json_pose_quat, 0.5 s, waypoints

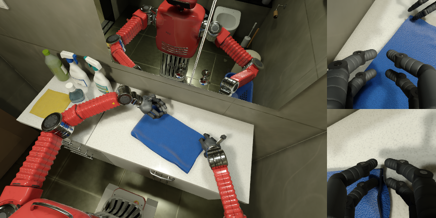R 641 -387 39, 64 6 -77, -25 -93 -28, 10, tips 18 -13 147, 18 13 147, -18 14 147, -18 -14 147. L 685 -100 117, 24 -75 -61, -95 -31 0, 14, tips 18 15 146, 18 -15 147, -18 -16 147, -18 15 147. Camera 257 -206 922, 48 11 -87, 32 -95 5
{"right": {"position": [0.641, -0.387, 0.039], "rotation": [0.092, -0.924, 0.169, -0.329], "gripper": 0.010, "thumb": [0.018, -0.013, 0.147], "index": [0.018, 0.013, 0.147], "middle": [-0.018, 0.014, 0.147], "ring": [-0.018, -0.014, 0.147]}, "left": {"position": [0.685, -0.100, 0.117], "rotation": [0.259, 0.727, -0.528, 0.355], "gripper": 0.014, "thumb": [0.018, 0.015, 0.146], "index": [0.018, -0.015, 0.147], "middle": [-0.018, -0.016, 0.147], "ring": [-0.018, 0.015, 0.147]}}

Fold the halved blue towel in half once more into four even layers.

{"right": {"position": [0.641, -0.388, 0.039], "rotation": [0.090, -0.925, 0.168, -0.329], "gripper": 0.028, "thumb": [0.018, -0.022, 0.147], "index": [0.018, 0.022, 0.147], "middle": [-0.018, 0.023, 0.147], "ring": [-0.018, -0.024, 0.147]}, "left": {"middle": [-0.018, -0.015, 0.146], "ring": [-0.018, 0.014, 0.146]}}
